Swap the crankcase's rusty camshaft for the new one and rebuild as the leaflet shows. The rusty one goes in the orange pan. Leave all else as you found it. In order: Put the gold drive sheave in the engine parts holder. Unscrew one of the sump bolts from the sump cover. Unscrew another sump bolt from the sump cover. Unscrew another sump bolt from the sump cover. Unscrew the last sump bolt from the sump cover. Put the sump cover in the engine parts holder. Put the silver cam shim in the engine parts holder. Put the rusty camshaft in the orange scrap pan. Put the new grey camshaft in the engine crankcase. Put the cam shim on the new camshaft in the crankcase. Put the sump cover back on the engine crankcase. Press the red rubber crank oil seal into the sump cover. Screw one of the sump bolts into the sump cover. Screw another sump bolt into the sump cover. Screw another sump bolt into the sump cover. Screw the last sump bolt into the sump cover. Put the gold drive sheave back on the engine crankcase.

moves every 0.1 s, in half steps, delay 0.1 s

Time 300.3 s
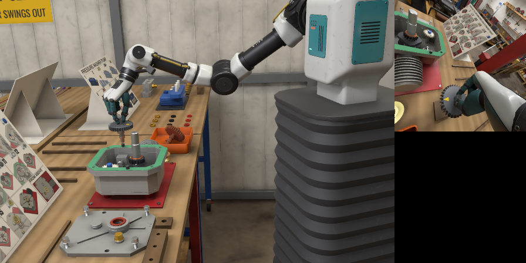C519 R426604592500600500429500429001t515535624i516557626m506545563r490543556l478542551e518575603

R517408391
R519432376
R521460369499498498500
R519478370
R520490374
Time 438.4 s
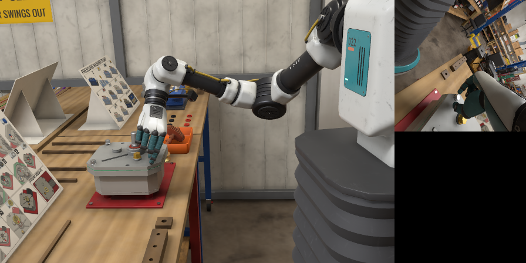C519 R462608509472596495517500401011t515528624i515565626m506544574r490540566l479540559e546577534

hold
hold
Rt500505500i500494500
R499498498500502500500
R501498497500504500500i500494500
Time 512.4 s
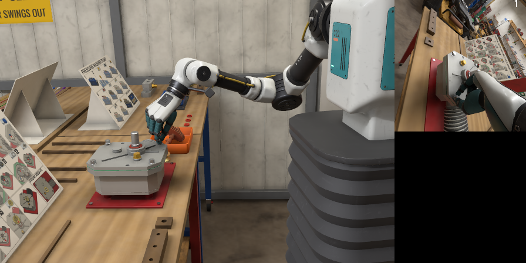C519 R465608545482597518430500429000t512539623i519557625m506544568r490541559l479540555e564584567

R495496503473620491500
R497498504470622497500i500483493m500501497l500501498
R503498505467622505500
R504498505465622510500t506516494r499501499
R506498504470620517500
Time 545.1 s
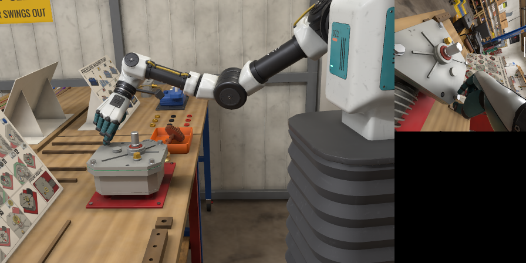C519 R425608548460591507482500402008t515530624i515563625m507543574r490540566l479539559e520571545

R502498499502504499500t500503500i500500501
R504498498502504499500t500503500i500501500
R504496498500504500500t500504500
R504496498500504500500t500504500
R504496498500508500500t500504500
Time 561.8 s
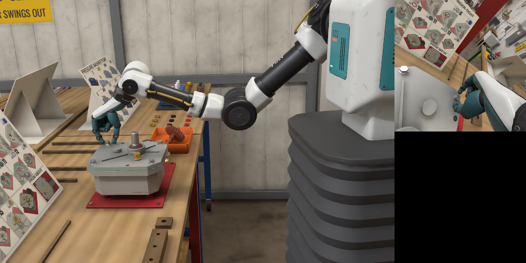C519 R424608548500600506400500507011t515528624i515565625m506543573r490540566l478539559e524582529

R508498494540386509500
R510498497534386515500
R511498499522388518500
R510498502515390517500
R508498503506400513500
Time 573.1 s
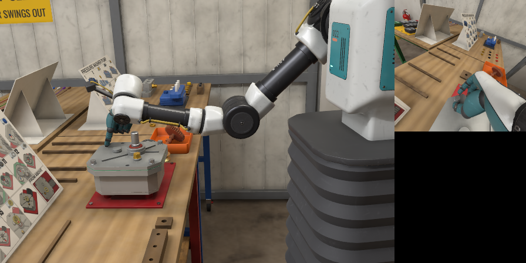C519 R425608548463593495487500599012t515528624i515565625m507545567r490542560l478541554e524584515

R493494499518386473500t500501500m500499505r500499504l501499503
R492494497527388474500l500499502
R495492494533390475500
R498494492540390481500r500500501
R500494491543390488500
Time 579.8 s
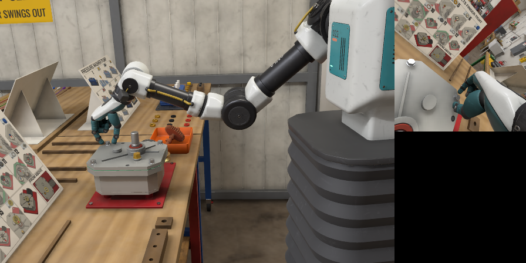C519 R424608548499599511400500494012t515528624i515566625m506544574r490540566l479539559e524582530

R510498497530388516500
R509498500521390516500
R508498503514392515500
R506498504505404511500
R506496504501418506500
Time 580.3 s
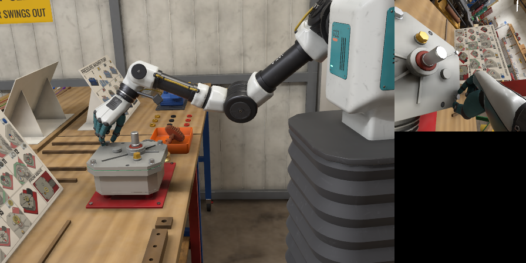C519 R425608548469592521446501416012t515528624i515566625m506544574r490540566l479539559e526579542

R504494500499448503500
R504494498
hold
hold
hold
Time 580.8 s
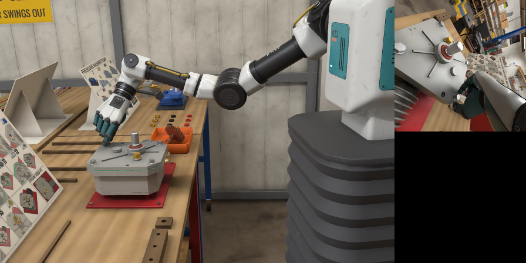C519 R425608548460591507482500402012t515528624i515566625m506544575r490540566l479539559e520571545

hold
Rt500503500i501495500
R501498497500502500500
R503498496500504500500t499503500i500495500
R504496498500504500500t500503500i500495500
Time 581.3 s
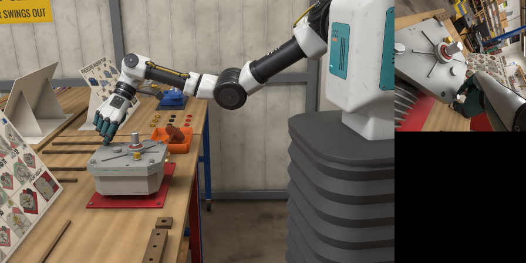C519 R424608548460591508481500402007t515531624i516561626m506544575r490540566l479539559e520571545

R504496498500504500500t500503500i500495500
R504496498500504500500t500503501i500499500
R504496498500506500500t500503500
R502496499500512500500t500504500
R501496497499532498500t500505500
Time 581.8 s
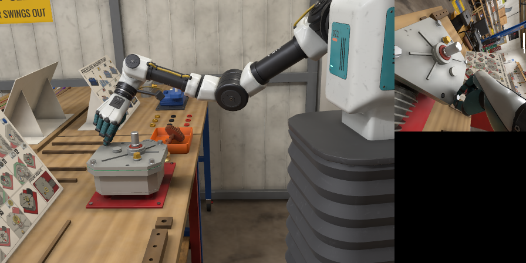C519 R425608548461591509477500403003t515534624i515561626m506544575r490540566l479539559e521572545

R502496495500556496500t500502500
R499496494496582491500t500505498i501490497m500499499
R497496493492598488500t502511496i503483495m500500497r500500497l500500497
R494496496484606485500t502516494i504479493m500500497
R495494498477608484500i503482493m500500497r500500497
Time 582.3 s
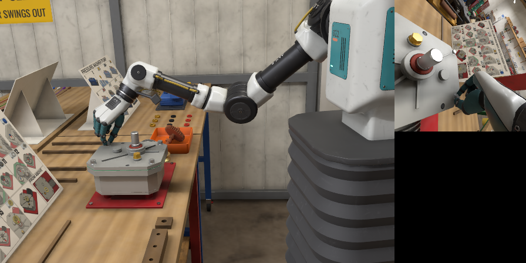C519 R424608547478594524427500432000t515538624i516557625m506544573r490540564l479539558e526581540

R496496502469608486500t502515495i502485494m500500497r500500497l501501498
R498496505462610490500m500500497l501501498
R501496506459608498500t504515494m500500497r500500497l500501498
R503496507458608505500t505516494m500500497r500500497l500500498
R507498505461602512500
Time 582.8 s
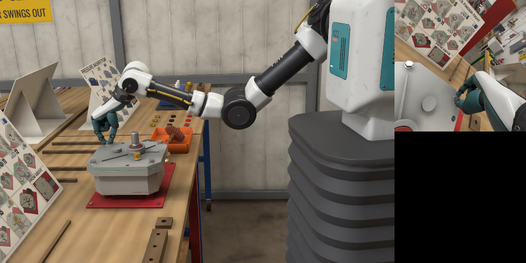C519 R424608548499600499403500524000t513538624i517556626m506544567r490540559l479540554e524582529

R507498505466594517500t505516494m500500497r500501497l500501498
R508498503477574516500
R506498499486550511500m500500497l500501498
R504498498492526506500
Rt506517494m500501498r499501499
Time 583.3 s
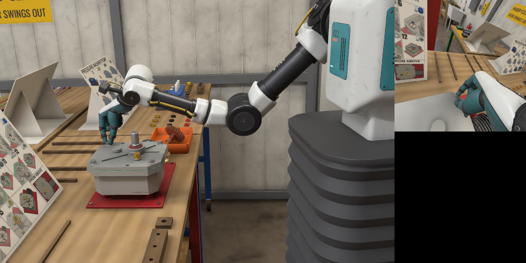C519 R424608548484597484430500572000t513537624i517558626m506544563r490541557l478542551e526585525

R502498499500502500500
hold
hold
R504498498497512504500
R506498499495526507500t508518493r500501500
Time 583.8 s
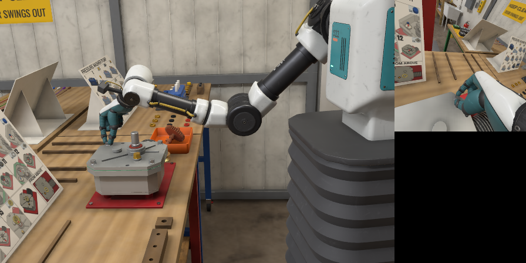C519 R424608548483597484431500573000t513536624i517558626m506545562r490542556l478542551e526585525

R505498497492544511500
R507498497492560515500
R506498495493570517500
R506498495494570516500
R506498495496558511500t510518494
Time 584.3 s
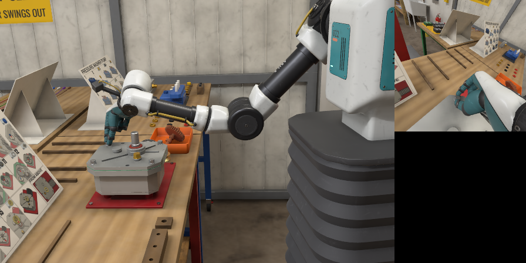C519 R425608548466594489469500595000t512536624i517558626m506545562r490542556l478542551e526586519

R505498496499542507500
R503498496499522503500t512519494
R496494497501508502500
R494494496t502513495i502486494
Rt502514494
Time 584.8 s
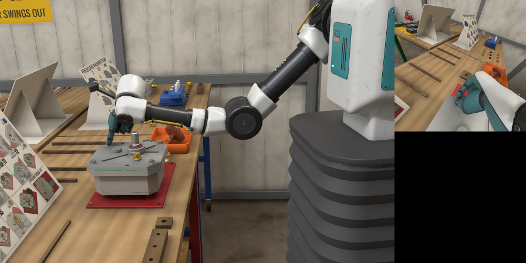C519 R426608548462592498494500600000t515540623i517553624m506545562r490543556l479542551e524584514

Rt502514495i502486494
Rt503506498i501494497m500500501
Rt502499501i500501500
R496496495498496501500t503497501i500503501
Rt503494501i499506501r500500501l500500501
R498490496t503489500i498510500m500499505r500498505l500498504
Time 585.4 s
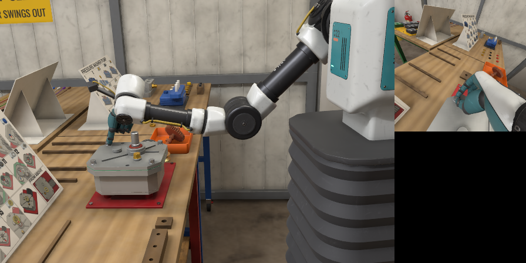C519 R425608548461592497493500600000t512538624i517556625m506545563r490543556l479542551e523584514

R498478496t503490500i498509500m500498507r500498506l500499504
R501454497i499506500m500499507r500498506l500499505
R504430498500500500500t500498500m500500505r500500502l500500502
R504422498500502500500m500500502r500500502l500500502
R503438496m500500502r500500502l500500502
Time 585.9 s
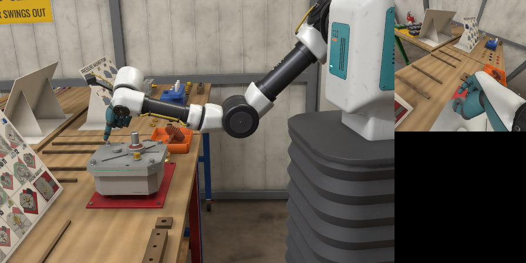C519 R425601548461592497492500600012t516527624i516566625m506543571r490540563l478540557e522583514

R501462497m500500502
R501482497r500500502
hold
R504494498l500499501
hold
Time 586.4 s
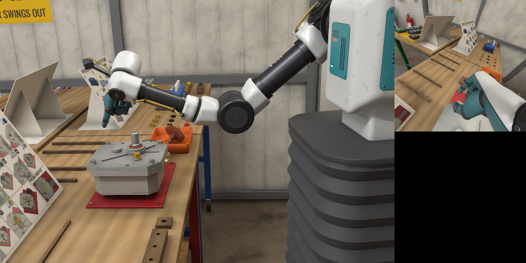C519 R425593548461592497493500600012t515528624i516566625m507543574r490540566l478540559e519580514

hold
Rt500496502i500506502m499500505l501500500
Rt500484503i501518503m499504521
Rt500471501i504528501m498525542
Rt500467497i507531497m499548542
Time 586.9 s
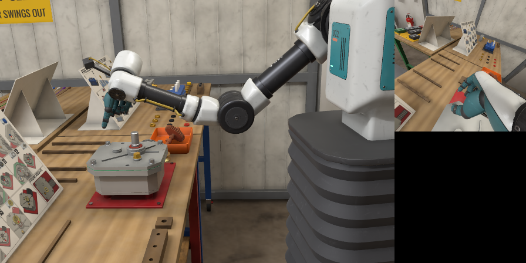C519 R425593548461592497493500600040t515512627i517584628m505549599r490540566l479539559e519580514

Rt500476496i506521496m500556526
Ri504510497m502535507
Ri502503499m502518501
hold
hold
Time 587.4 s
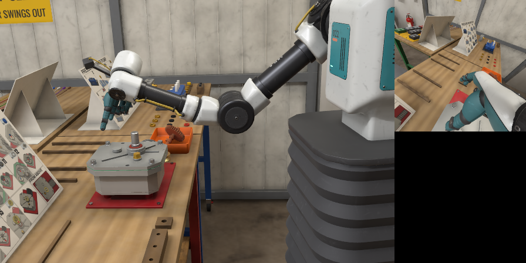C519 R425593548461592497493500600096t515488623i523606624m506604625r490540566l479539559e519580514

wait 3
R510496506504496498500t500516502i500486501m500489500
R519496517506488495500i500485501m500488500
R536496538511476490500t500510501i500488500m500489499
R552496557515464484500t500504500m500496500
R570496580516450479500t500502500m500495500
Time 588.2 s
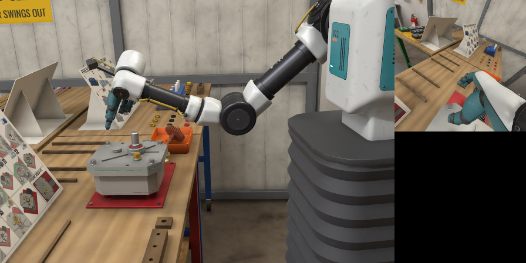C519 R428593551465594498486497599075t515502625i524591625m506594625r490540566l479539559e522582517

R583496593519440475500t500505500i500498500m500498500
R588496600518434473500t500501500i500499500m500497500
R586502596514432473500i500501500
R582522591511434472500i500501500
R578546582507440474500
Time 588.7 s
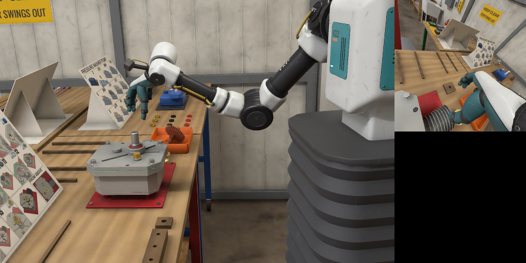C519 R447594574485599499439491579069t515505625i524589625m506590625r490540566l479539559e540587549

R561576562504454480500
R539598539500472487500
R517604516499486494500
R506596504
R501568497
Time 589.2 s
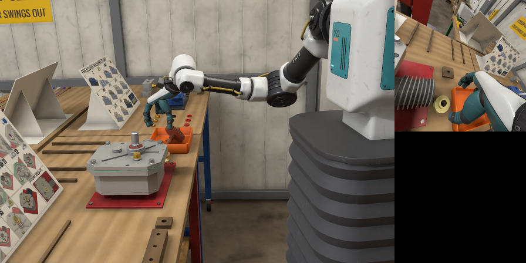C519 R461613588500600500416500553070t515504625i524589625m506589625r490540566l479539559e561580570

R501544497
R502520499
hold
hold
hold
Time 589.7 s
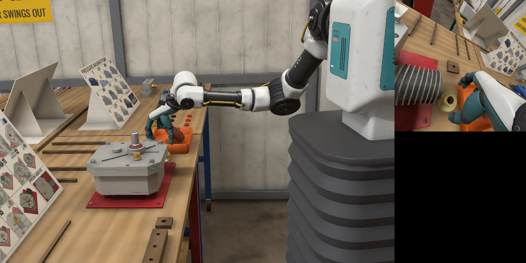C519 R461623588500600500415500553070t515504625i524589625m506589625r490540566l479539559e562584566

hold
hold
R499498498
hold
R499496498
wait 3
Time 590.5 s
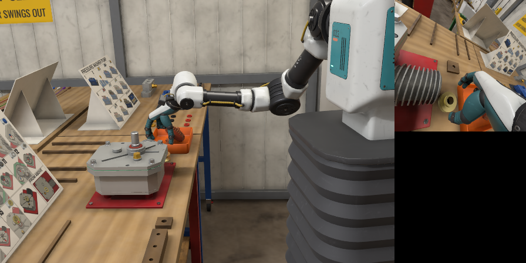C519 R460623588500600500415500553070t515504625i524589625m506589625r490540566l479539559e561585566

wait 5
R500510496
R502524495
R501546493
R502558495
R500554496
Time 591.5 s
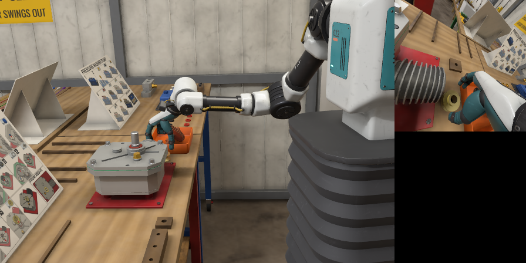C519 R460630587500600500415500553070t515504625i524589625m506589625r490540566l479539559e561587564

R501536497
R501518497
hold
hold
hold
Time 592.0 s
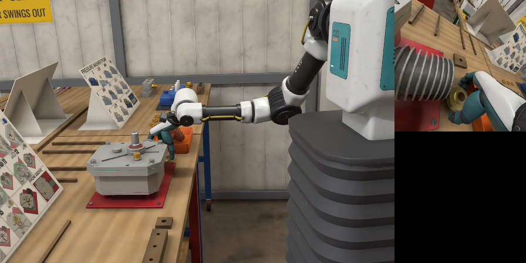C519 R461637587500600500415500553070t515504625i524589625m506589625r490540566l479539559e561590559

Rt500504500i500494500m500495500
hold
Rt500504500i500495500m500495500
Rt500504500i500495500m500495500
Ri500495500m500495500
Rt500504500i500495500m500495500
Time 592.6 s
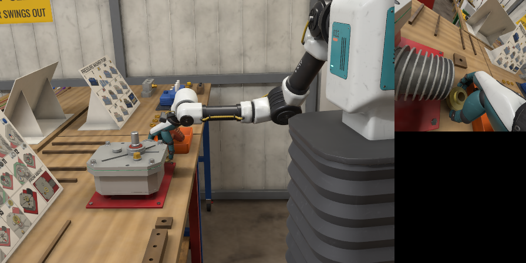C519 R461637587500600500415500553057t515510625i524582625m506582626r490540566l479539559e561590559

Rt500504500i500501500m500500499
Rt500499500m500501500
Rt500509499i500495500m500494499r500500499
Rt501521497i499488499m500488498r500500497l500500497
Rt502529494i499484498m500485496
Rr500500497l501500497
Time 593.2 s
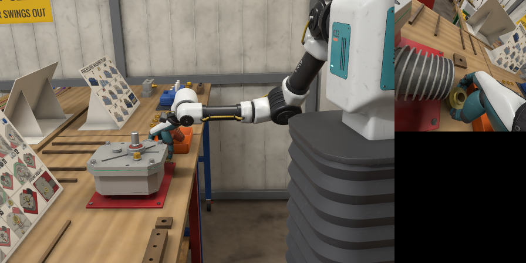C519 R460637587500600500415500553050t515514624i524578625m507579625r490540563l479539557e561590559

Rt502530493i499485497m499484496r500500497l501501498
Ri498485497l501501498
Rr500500497l500500498
Rl500500498
Rr500501497l500500498
hold
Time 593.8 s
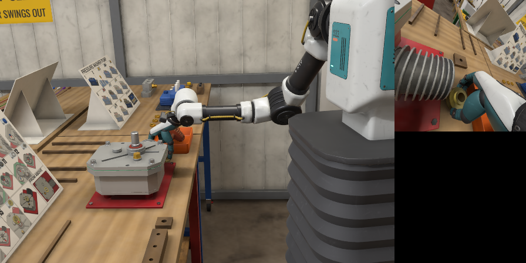C519 R460637587500600500415500553049t515514624i524578625m506579625r490540559l479540553e561590559

Rr500501498l500501498
hold
hold
Rr500501499l500501499
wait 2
R502488499
R500476500
R500458500
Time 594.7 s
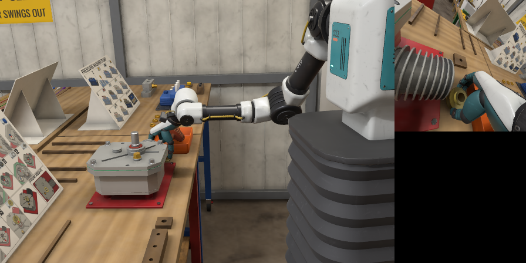C519 R461637587500600500415500553049t515514624i524578625m506579625r490542556l478542550e561590560

R501446497
R501450497
R501464497
R502478499
hold
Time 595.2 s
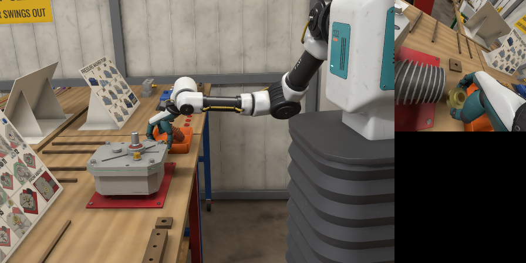C519 R460627587500600500415500553049t515514624i524578625m506579625r490542556l478542550e561586564

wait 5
Rt500530493r499501499
hold
R501488497
R501476497
R501450497
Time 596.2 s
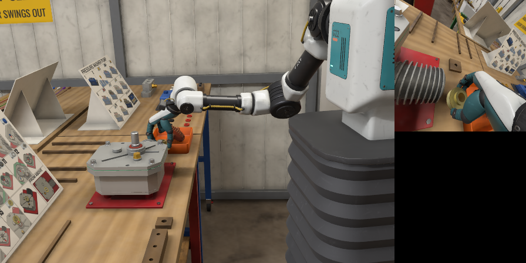C519 R460627587500600500415500553049t514514624i524577625m506579625r490543556l478542550e562586564

R502420499
R498388492
R497364479500496500500t502529494
R492360455500490500500
R486372420500480500500
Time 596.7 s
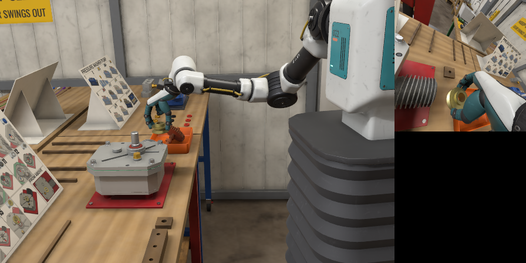C519 R460607586500600500415500553049t514514624i524577625m506579625r490543556l478542550e560579572

R479406388499474498500
R471444363499468498500
R469472348499464498500
R467490345500462500500
R471496354500464500500t503530494
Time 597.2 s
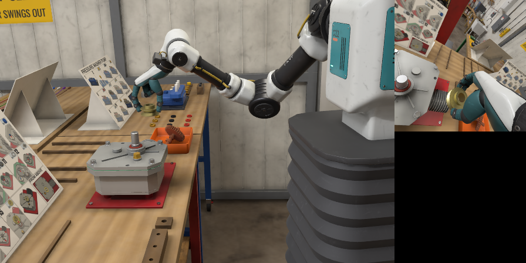C519 R455588560500600500406500533049t514514624i524577625m506579625r490543555l478542550e544585555

R476498372500470500500
R483496397500476500500
R490496429498482501500
R494496461498490501500
R498496483
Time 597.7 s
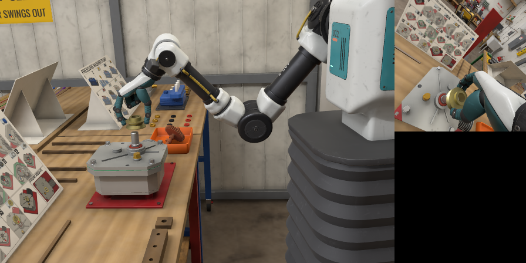C519 R449588531500600500400500509049t515514625i524577625m506578625r490543555l478542550e533591525

hold
hold
hold
hold
hold
R505494497
